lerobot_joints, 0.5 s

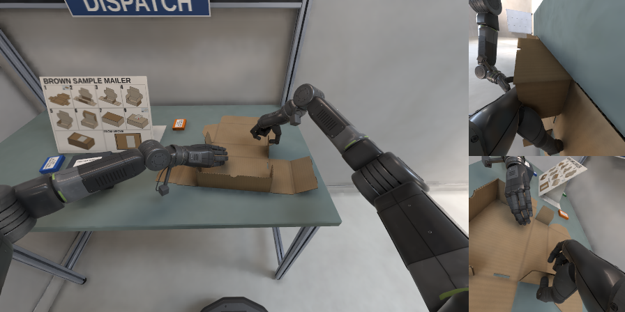R joints 74 20 -53 48 86 -74 -49, 634 -124 51, -2 4 -100, 39 92 3, 19, tips 16 23 106, 17 69 107, 6 44 74, -10 40 66, -21 40 60. L joints 70 43 -82 94 82 -25 -68, 572 85 16, 71 -13 -69, 14 99 -5, 95, tips 15 8 122, 21 -98 126, 4 -106 125, -13 -107 122, -28 -104 102. Torso joints 292. Base. Head -1 42. Camera 93 -1 506, 71 -1 -70, -1 -100 0
{"right_j1.pos": 73.9, "right_j2.pos": 19.7, "right_j3.pos": -52.7, "right_j4.pos": 47.7, "right_j5.pos": 86.0, "right_j6.pos": -74.4, "right_j7.pos": -48.6, "right_grip.pos": 19, "right_thumb_x.pos": 16.4, "right_thumb_y.pos": 22.8, "right_thumb_z.pos": 106.3, "right_index_x.pos": 17.0, "right_index_y.pos": 69.2, "right_index_z.pos": 107.4, "right_middle_x.pos": 6.1, "right_middle_y.pos": 43.7, "right_middle_z.pos": 74.3, "right_ring_x.pos": -9.7, "right_ring_y.pos": 40.5, "right_ring_z.pos": 66.0, "right_little_x.pos": -21.4, "right_little_y.pos": 39.5, "right_little_z.pos": 59.5, "left_j1.pos": 69.7, "left_j2.pos": 43.4, "left_j3.pos": -82.3, "left_j4.pos": 94.5, "left_j5.pos": 81.8, "left_j6.pos": -25.1, "left_j7.pos": -68.3, "left_grip.pos": 99, "left_thumb_x.pos": 15.1, "left_thumb_y.pos": 8.2, "left_thumb_z.pos": 122.2, "left_index_x.pos": 20.6, "left_index_y.pos": -97.7, "left_index_z.pos": 126.2, "left_middle_x.pos": 3.9, "left_middle_y.pos": -106.2, "left_middle_z.pos": 125.1, "left_ring_x.pos": -12.7, "left_ring_y.pos": -107.0, "left_ring_z.pos": 121.7, "left_little_x.pos": -27.9, "left_little_y.pos": -104.2, "left_little_z.pos": 102.3, "t1.pos": 292.0, "forward.pos": 0.0, "left.pos": 0.0, "turn_left.pos": 0.0, "pan.pos": -0.8, "tilt.pos": 42.1}

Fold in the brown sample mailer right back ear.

{"right_j1.pos": 77.5, "right_j2.pos": 16.4, "right_j3.pos": -52.8, "right_j4.pos": 37.0, "right_j5.pos": 88.6, "right_j6.pos": -82.3, "right_j7.pos": -60.3, "right_grip.pos": 14, "right_thumb_x.pos": 17.1, "right_thumb_y.pos": 26.4, "right_thumb_z.pos": 105.7, "right_index_x.pos": 17.3, "right_index_y.pos": 64.8, "right_index_z.pos": 106.9, "right_middle_x.pos": 6.1, "right_middle_y.pos": 43.1, "right_middle_z.pos": 73.5, "right_ring_x.pos": -9.7, "right_ring_y.pos": 40.0, "right_ring_z.pos": 65.3, "right_little_x.pos": -21.4, "right_little_y.pos": 39.5, "right_little_z.pos": 58.5, "left_j1.pos": 68.9, "left_j2.pos": 42.8, "left_j3.pos": -83.2, "left_j4.pos": 93.5, "left_j5.pos": 80.6, "left_j6.pos": -24.9, "left_j7.pos": -68.4, "left_grip.pos": 99, "left_thumb_x.pos": 19.1, "left_thumb_y.pos": 8.6, "left_thumb_z.pos": 122.3, "left_index_x.pos": 26.7, "left_index_y.pos": -97.1, "left_index_z.pos": 126.5, "left_middle_x.pos": 3.9, "left_middle_y.pos": -106.5, "left_middle_z.pos": 124.7, "left_ring_x.pos": -12.9, "left_ring_y.pos": -106.6, "left_ring_z.pos": 121.5, "left_little_x.pos": -27.7, "left_little_y.pos": -104.0, "left_little_z.pos": 103.0, "t1.pos": 291.3, "forward.pos": 0.0, "left.pos": -0.1, "turn_left.pos": 0.0, "pan.pos": -0.9, "tilt.pos": 42.1}
